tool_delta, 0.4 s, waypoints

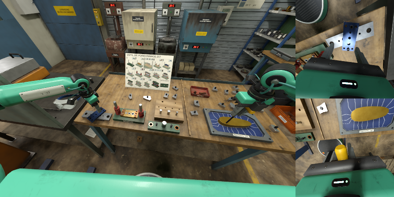R 429 391 279, 0 100 0, 100 0 -6, 19. L -342 510 409, 1 100 -1, -78 1 63, 69. Base. Head 3 46. Camera 611, 0 72 70, 100 0 0

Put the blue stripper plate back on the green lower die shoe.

R500500501500500500493 L514517533499500489500 B500500500 E500500
